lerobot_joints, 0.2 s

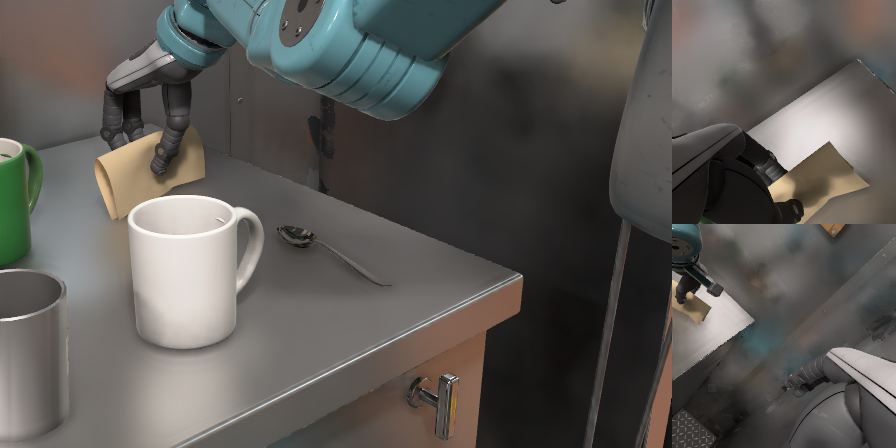R joints 20 -5 -27 130 -14 -114 18, 398 -97 216, 0 0 -100, 100 0 0, 96, tips 15 -12 123, 21 106 124, 4 106 125. L joints 41 8 -34 61 -1 -67 50, 604 182 39, 0 0 -100, -94 -33 0, 0, tips 16 -41 122, 20 -54 124, 4 -56 124. Torso joints 465. Camera -209 740 400, 65 -65 -40, -70 -71 2
{"right_j1.pos": 19.9, "right_j2.pos": -4.9, "right_j3.pos": -26.8, "right_j4.pos": 130.4, "right_j5.pos": -14.0, "right_j6.pos": -114.5, "right_j7.pos": 18.4, "right_grip.pos": 100, "right_thumb_x.pos": 15.0, "right_thumb_y.pos": -12.0, "right_thumb_z.pos": 123.1, "right_index_x.pos": 21.2, "right_index_y.pos": 105.6, "right_index_z.pos": 124.3, "right_middle_x.pos": 4.0, "right_middle_y.pos": 106.3, "right_middle_z.pos": 125.3, "left_j1.pos": 41.4, "left_j2.pos": 8.3, "left_j3.pos": -34.5, "left_j4.pos": 61.4, "left_j5.pos": -0.7, "left_j6.pos": -66.5, "left_j7.pos": 49.8, "left_grip.pos": 0, "left_thumb_x.pos": 15.8, "left_thumb_y.pos": -40.5, "left_thumb_z.pos": 122.2, "left_index_x.pos": 20.4, "left_index_y.pos": -54.5, "left_index_z.pos": 124.0, "left_middle_x.pos": 4.4, "left_middle_y.pos": -55.8, "left_middle_z.pos": 124.3, "t1.pos": 465.4}

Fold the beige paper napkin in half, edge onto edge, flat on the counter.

{"right_j1.pos": 19.9, "right_j2.pos": -4.9, "right_j3.pos": -26.8, "right_j4.pos": 130.4, "right_j5.pos": -14.0, "right_j6.pos": -114.5, "right_j7.pos": 18.4, "right_grip.pos": 100, "right_thumb_x.pos": 15.0, "right_thumb_y.pos": -12.0, "right_thumb_z.pos": 123.1, "right_index_x.pos": 21.2, "right_index_y.pos": 105.6, "right_index_z.pos": 124.3, "right_middle_x.pos": 4.0, "right_middle_y.pos": 106.3, "right_middle_z.pos": 125.3, "left_j1.pos": 40.0, "left_j2.pos": 8.9, "left_j3.pos": -35.0, "left_j4.pos": 63.9, "left_j5.pos": -3.2, "left_j6.pos": -65.6, "left_j7.pos": 51.7, "left_grip.pos": 0, "left_thumb_x.pos": 15.9, "left_thumb_y.pos": -44.6, "left_thumb_z.pos": 121.1, "left_index_x.pos": 20.7, "left_index_y.pos": -52.1, "left_index_z.pos": 123.0, "left_middle_x.pos": 4.4, "left_middle_y.pos": -55.1, "left_middle_z.pos": 123.7, "t1.pos": 465.4}
